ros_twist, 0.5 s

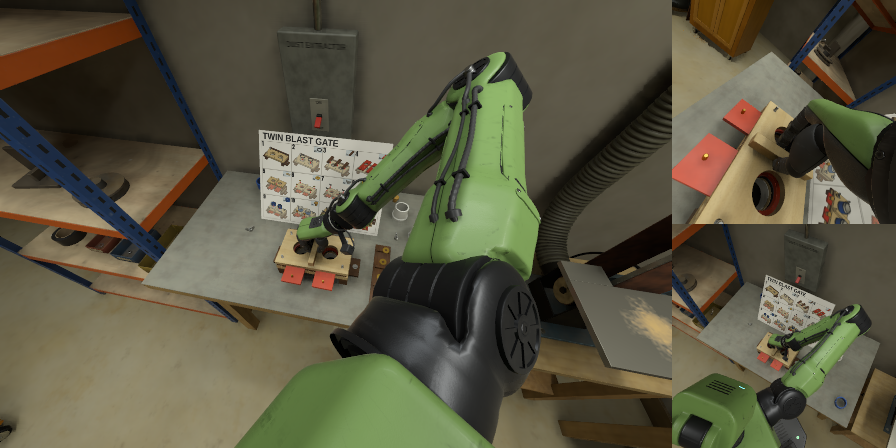R 381 -278 89, 7 -6 -100, 87 49 3, 12, tips 14 30 125, 21 56 126, 3 57 126, -13 58 121. Base. Head -49 52. Camera 100 -57 644, 41 -47 -78, -75 -66 0

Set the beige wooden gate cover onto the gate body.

twist: {linear: {x: 0.000, y: 0.000, z: -0.004}, angular: {x: 0.00, y: 0.00, z: 0.00}}
gripper: {position: 0.000}
thumb: {thumb_x: -0.002, thumb_y: -0.025, thumb_z: 0.007}
index: {index_x: 0.001, index_y: 0.018, index_z: 0.007}
middle: {middle_x: 0.000, middle_y: 0.003, middle_z: 0.001}
ring: {ring_x: 0.000, ring_y: 0.000, ring_z: 0.000}
cmd_vel: {linear: {x: 0.000, y: 0.000}, angular: {z: 0.000}}
head: {pan: 0.00, tilt: 0.00}
